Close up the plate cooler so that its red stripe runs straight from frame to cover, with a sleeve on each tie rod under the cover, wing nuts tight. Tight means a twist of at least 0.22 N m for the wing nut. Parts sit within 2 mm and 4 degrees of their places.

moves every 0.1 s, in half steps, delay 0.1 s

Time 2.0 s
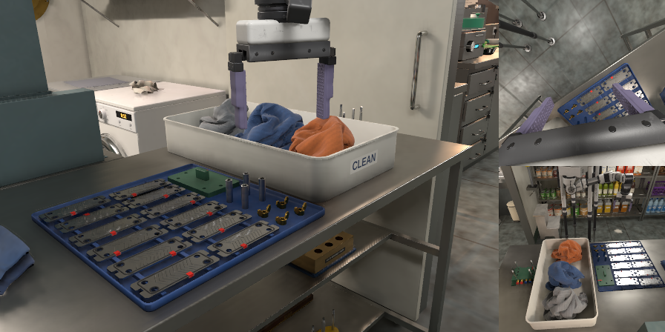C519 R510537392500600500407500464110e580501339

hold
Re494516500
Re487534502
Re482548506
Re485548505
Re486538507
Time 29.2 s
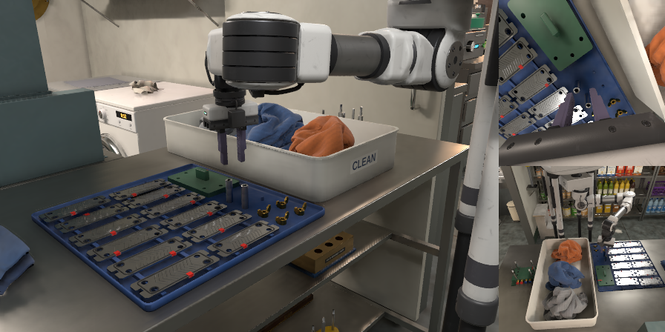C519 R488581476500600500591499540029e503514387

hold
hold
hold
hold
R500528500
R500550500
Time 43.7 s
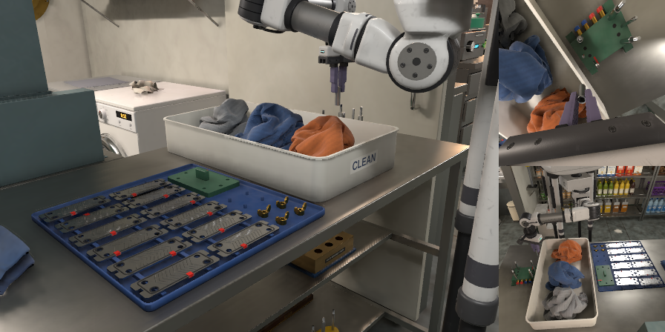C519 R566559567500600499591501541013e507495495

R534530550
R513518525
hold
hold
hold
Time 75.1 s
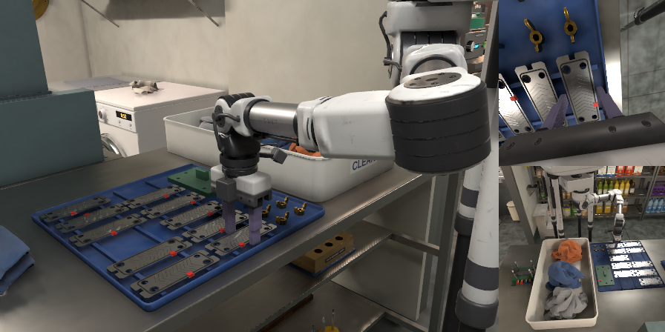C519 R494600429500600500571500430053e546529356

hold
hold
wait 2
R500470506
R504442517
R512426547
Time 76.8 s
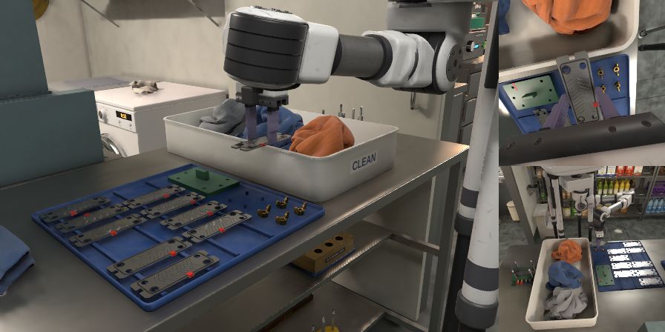C519 R506566479500600499571500430049e502510389

R543462616
R546474619
R551486618500498500500
R556494616
R558496616
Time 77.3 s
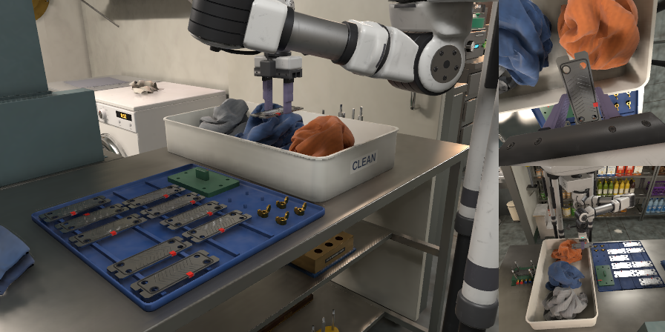C519 R517558510500600499572499430049e489501425

R563498614503500500500
R564500613
R568500611
R571502608
R573506608
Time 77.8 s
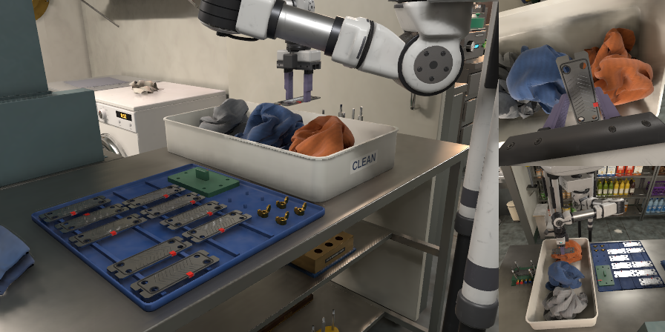C519 R533557540500600499572499430049e491497460

R573510605
R576518602e555520614
R577526601
R578534599
R578536596501498498500
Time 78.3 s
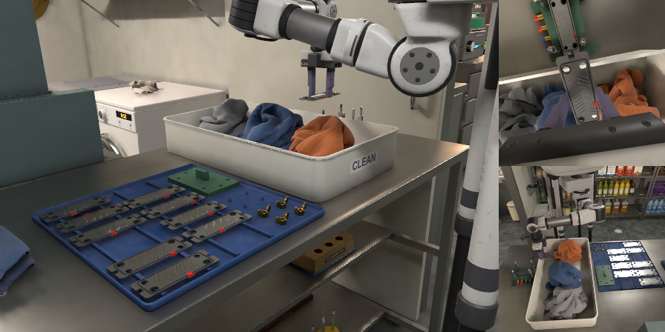C519 R553561567500600498572499430049e504500492

R576540592
R569544586
R553540567502500501500
R535534546
R514520523
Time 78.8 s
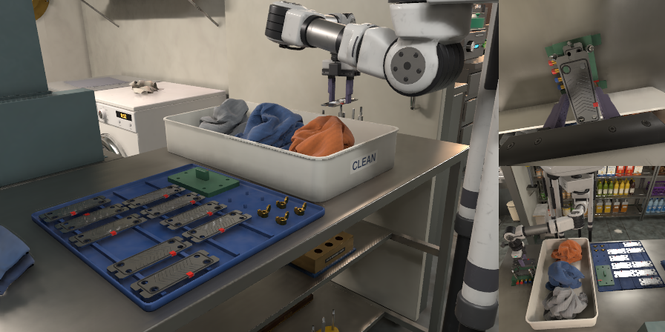C519 R572571589500600498572499431049e523507514

hold
hold
hold
R500514500
R500530500
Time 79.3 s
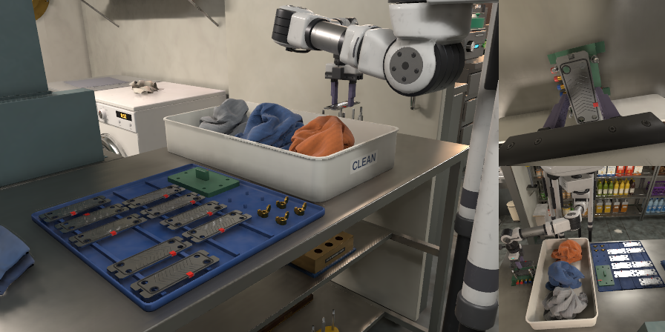C519 R574573592500600499573499431049e526509516

R500532500
R499528502
R500538500
R500556500
R500566500
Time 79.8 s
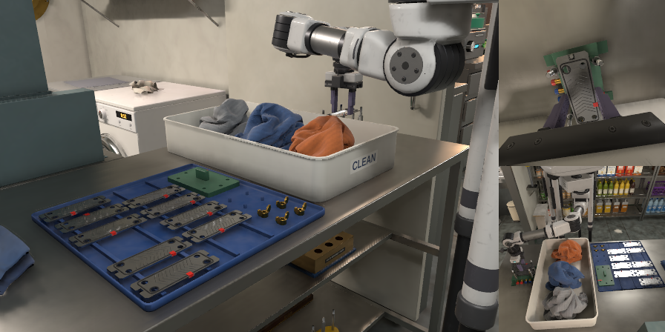C519 R574581592500600499572499431049e526513516

R500562500
R500540500
R500520500500500500515
R499506502500500500507
hold
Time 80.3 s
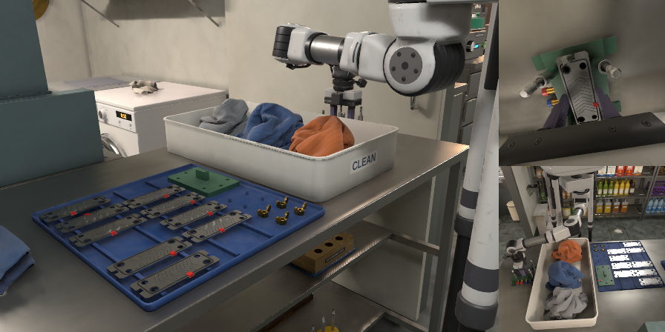C519 R574594592500600499572499431049e526519517

R500500500
hold
hold
hold
hold
R498468499
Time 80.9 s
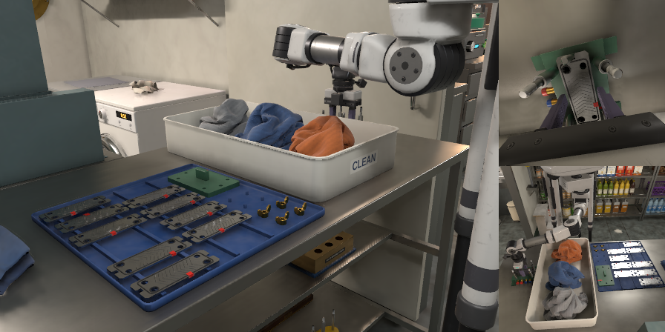C519 R574594592500600499572499431056e526519517

R495434496
R480402486
R461394472
R434406454
R414428437
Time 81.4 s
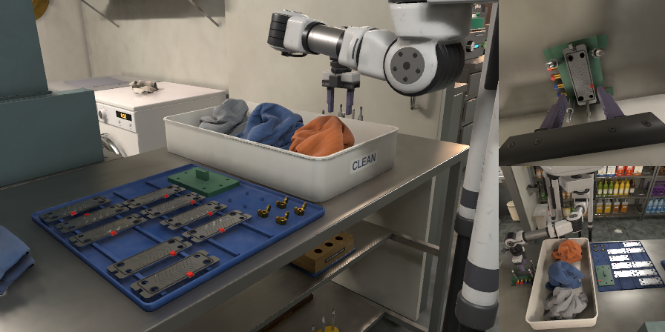C519 R570576589500600499573500431056e522510513

R401448428
R395458426
R394466424
R392472423
R391480422
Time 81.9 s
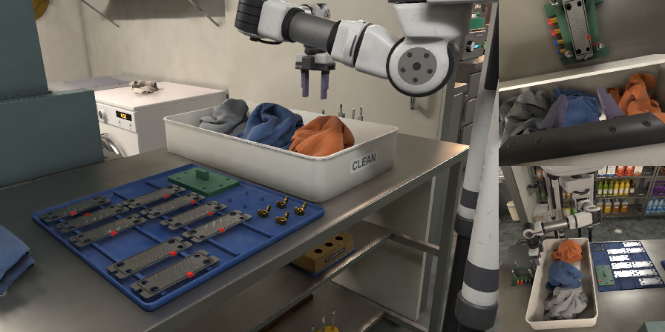C519 R545562571500600499573500431056e504501491

R389486420
R392490420500502500500
R392496420
R391502422
R391506422
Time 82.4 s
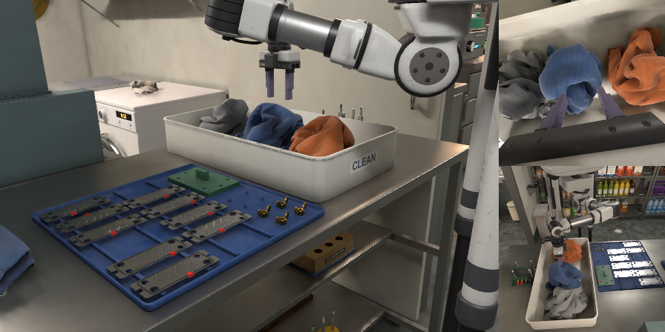C519 R518558551500600500572500431056e491500464

R392510423
R392514423
R392520423
R392524423
R392528423
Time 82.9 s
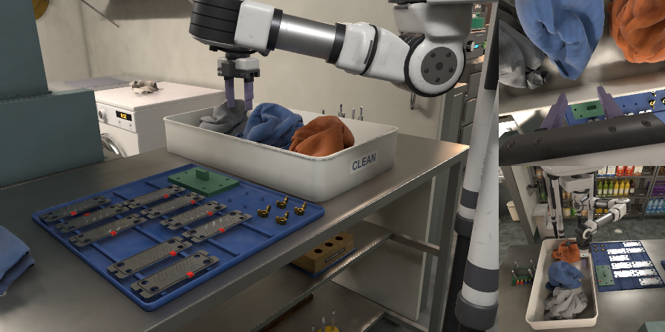C519 R490561530500600500572500430056e487503439

R394530424
R394532424
R394532424
R394532424
R394532424499502502500
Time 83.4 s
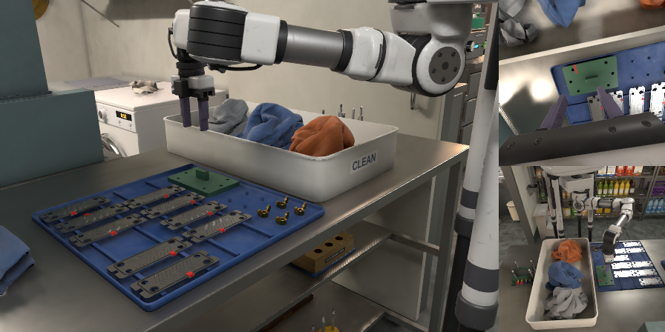C519 R462569510501600500572499430056e488509423

R394532424
R394532424
R394532424502500501500
R394532424
R394532424
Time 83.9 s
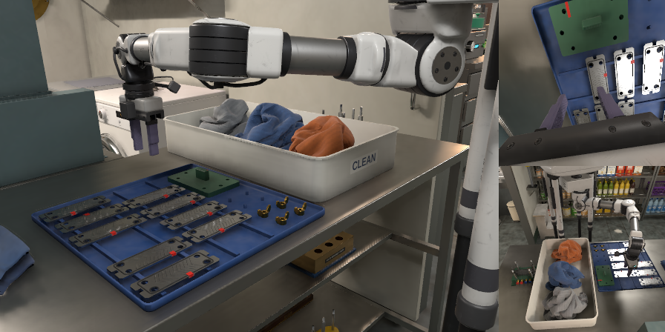C519 R435578490501600500571499430056e489515417

R394534427
R395534428
R404534433
R427536450
R452536470
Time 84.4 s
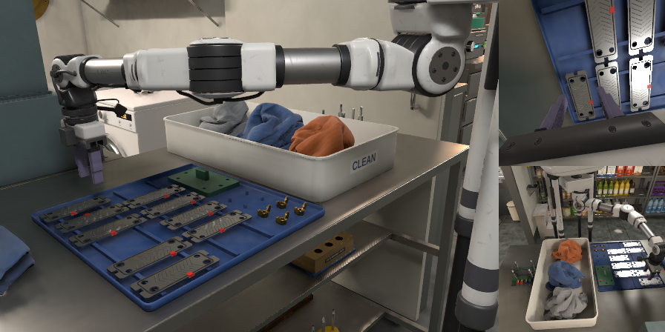C519 R409586470501600500571500430056e486522425

R476524488
hold
hold
hold
hold
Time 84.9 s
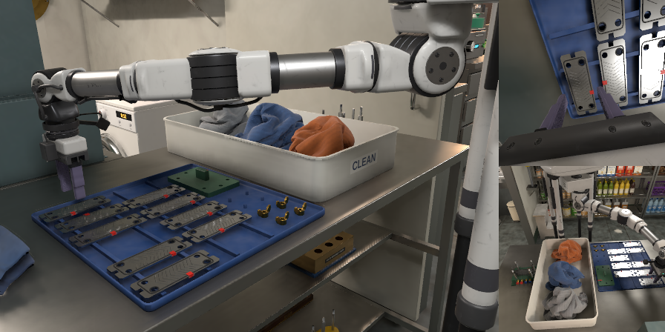C519 R402592465500600500571500430056e486526431

hold
hold
R500500503
hold
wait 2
R500528500
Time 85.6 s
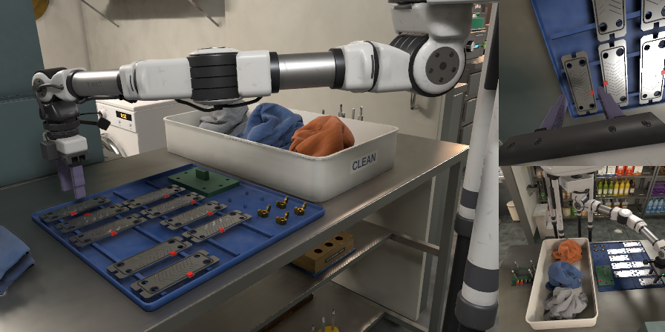C519 R402592466500600500571500430056e486526431

R500554500
R500552500
R497528500
R498508499
hold
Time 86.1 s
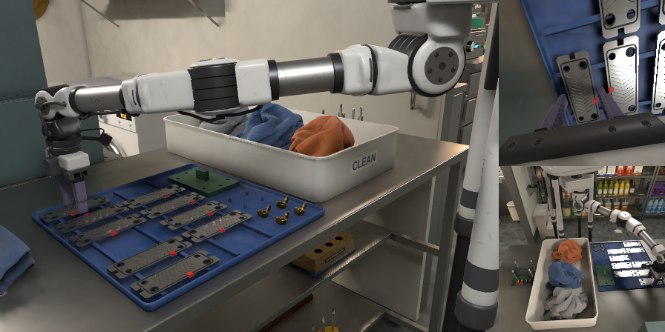C519 R402600466500600500571500430056e486530432

hold
R500500500500500500482
R500500500
hold
hold
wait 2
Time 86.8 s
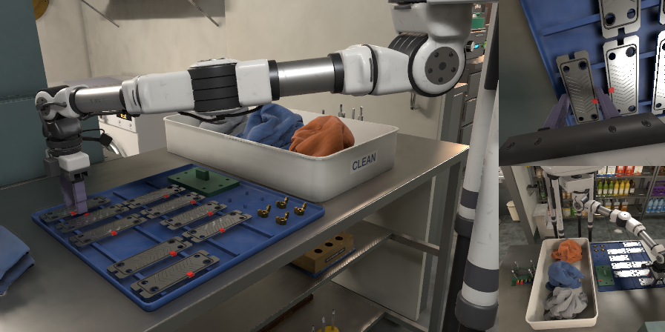C519 R402601466500600500571500430049e486530432

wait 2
R505472504
R516444512
R545428531
R573434553
R593446567
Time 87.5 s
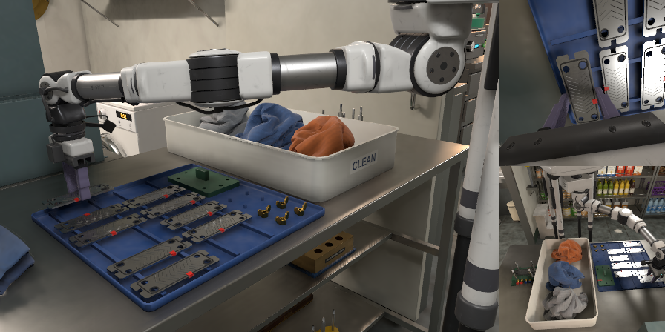C519 R406592469499600500571500430049e486525426

R600456570
R603462573
R603462573
R602462575
R602462575
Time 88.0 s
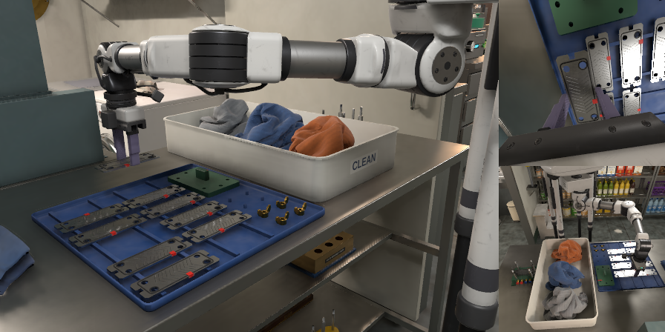C519 R431580487499600500571501430049e489516417

R602462575e497480519
R602462575e497482521
R603462573
R603462573
R603464573
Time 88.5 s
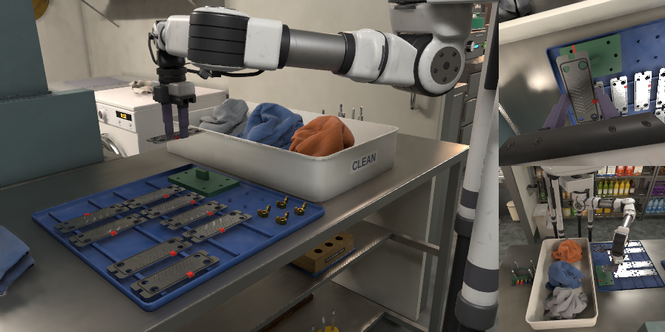C519 R457570506499600500571500430049e488510421

R601464573500498500500
R601466573
R602470575
R605476574
R605482574
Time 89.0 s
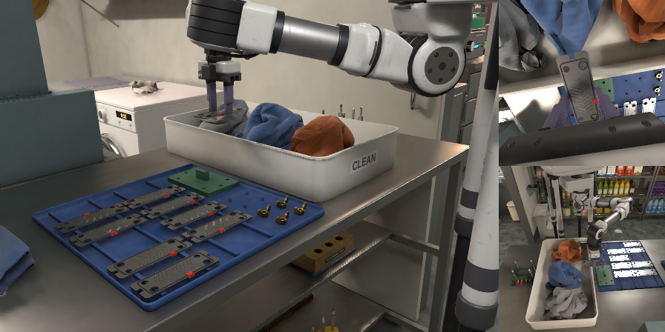C519 R483561526499600500572500430049e488503435

R605488574
R604492576
R604496576
R605496574
R605498574
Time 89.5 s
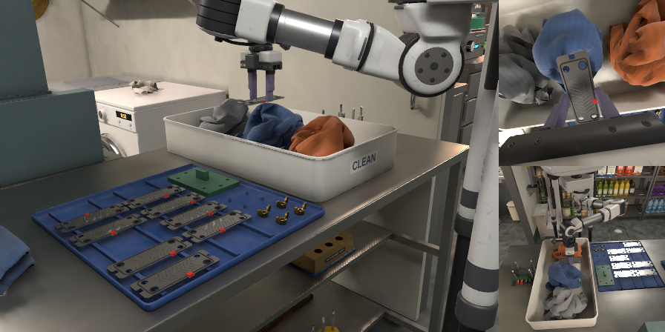C519 R510558545499600499572500430049e490499457

R606500576
R605506577501498498500
R604510576
R602518575
R605522574
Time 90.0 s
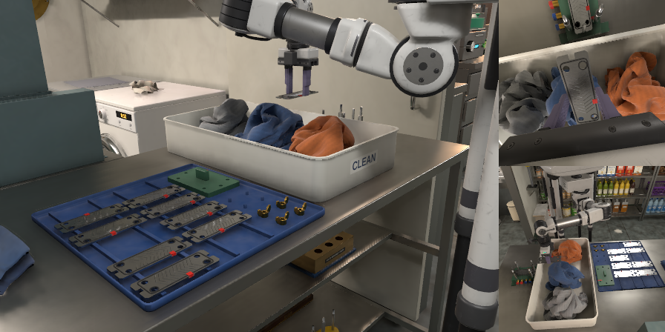C519 R537559565500600499573500431049e499499483

R603530573
R602534572
R596542569
R589544566
R569540552
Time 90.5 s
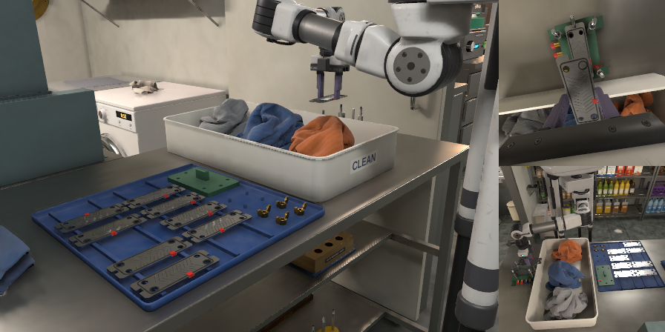C519 R563567584499600499573500431049e517504507

R547532535
R520518517
R506506505
hold
hold
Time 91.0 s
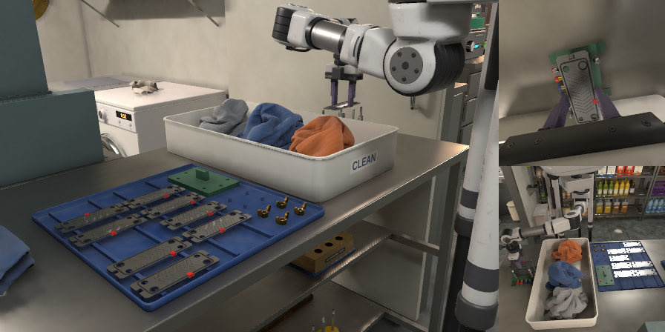C519 R574574593499600500572500431049e526508516

hold
R498514499
R500528497
R501530498
R500526500
R500536500
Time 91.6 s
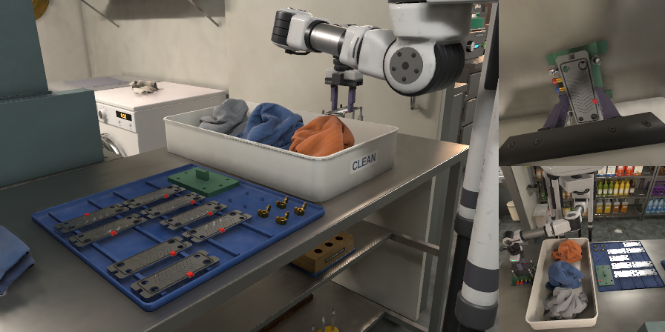C519 R574578592499600500572500431049e526511516

R500550500
R500560500
R500558500
R500538500
R500518500500500500514
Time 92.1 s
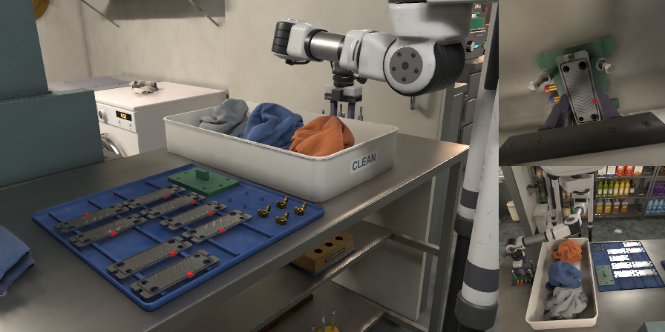C519 R574591592499600500572500431049e526517517

R500506500500500500507
hold
hold
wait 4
R498498499
hold
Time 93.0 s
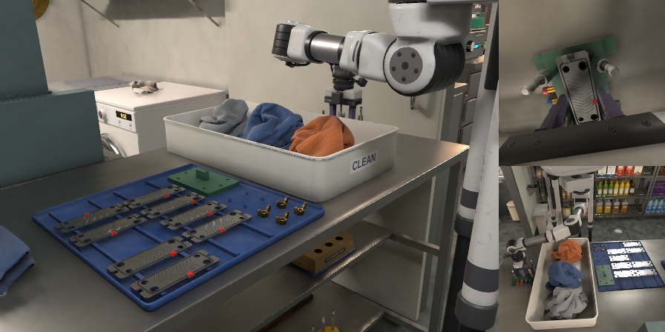C519 R574593592499600500572500431056e526518517

hold
hold
R500470500
R498438496
R489408480
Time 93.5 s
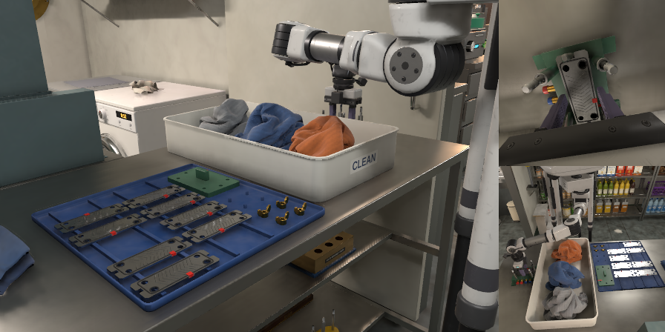C519 R574591592499600499572500431056e526517517

R476398461
R458410435
R445432413
R436454397
R434464393
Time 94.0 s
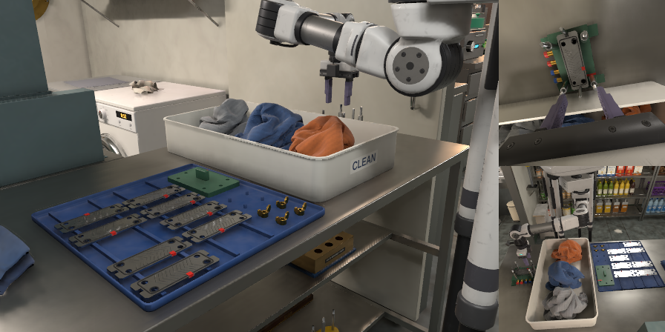C519 R566568580499600500572501431056e515504505

R434472390
R431476390
R431482388e441492388
R432484389
R432486389
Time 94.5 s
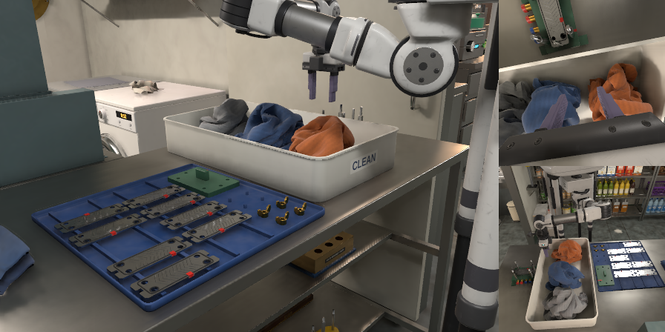C519 R549561551499600500572501431056e497497477

R429488389497502500500
R429494389
R431500388
R431506388
R431514390
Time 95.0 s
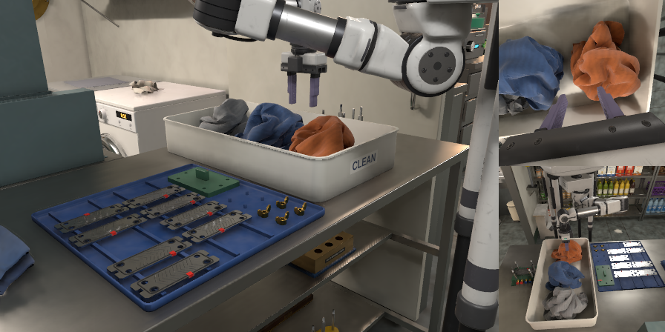C519 R530558520500600500572500430056e489498435

R432524392
R432532392
R434536393
R435540394
R434542396
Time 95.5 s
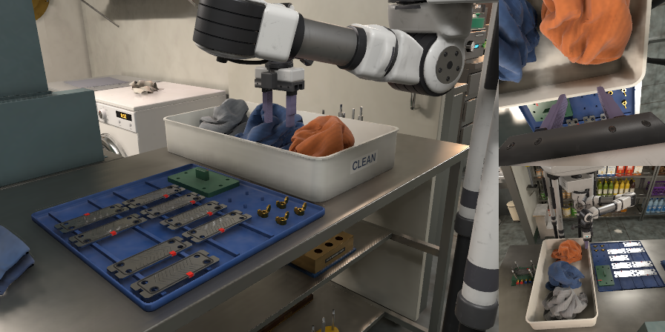C519 R514564494500600500572500430056e494505406

R434544396500502500500
R436544397
R436546397
R436544397
R436544397
